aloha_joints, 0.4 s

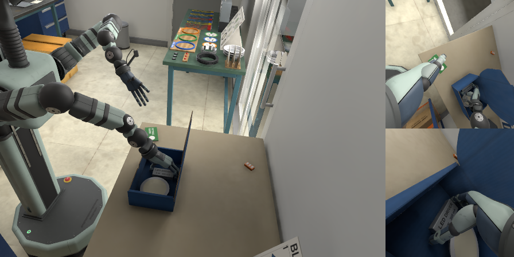R joints 117 2 29 79 25 0 -10, 641 -88 838, 1 1 -100, 100 6 1, 81, tips 12 -13 102, 18 90 104, 3 92 104, -10 92 101. L joints 131 52 78 134 64 6 114, 481 116 1050, 66 -71 -23, -17 -44 88, 25, tips 46 -87 62, 23 -120 81, 4 -129 86, -15 -122 82. Torso joints 658. Base. Camera 813 -763 1628, -9 78 -62, 98 18 9
[2.284, 0.899, 1.365, 2.333, 1.117, 0.101, 1.993, 0.31, 0.046, -0.087, 0.062, 0.023, -0.120, 0.081, 0.004, -0.129, 0.086, -0.015, -0.122, 0.082, 2.047, 0.037, 0.499, 1.375, 0.443, 0.001, -0.170, 1.00, 0.012, -0.013, 0.102, 0.018, 0.090, 0.104, 0.003, 0.092, 0.104, -0.010, 0.092, 0.101, 0.658, 0.000, 0.000, 0.000]

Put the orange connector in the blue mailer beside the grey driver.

[2.284, 0.899, 1.365, 2.334, 1.117, 0.101, 1.993, 0.31, 0.046, -0.087, 0.062, 0.022, -0.120, 0.082, 0.004, -0.129, 0.086, -0.015, -0.122, 0.082, 2.065, 0.036, 0.501, 1.379, 0.453, -0.019, -0.171, 1.00, 0.013, -0.013, 0.102, 0.018, 0.092, 0.103, 0.003, 0.091, 0.104, -0.010, 0.093, 0.101, 0.658, 0.000, 0.000, 0.000]
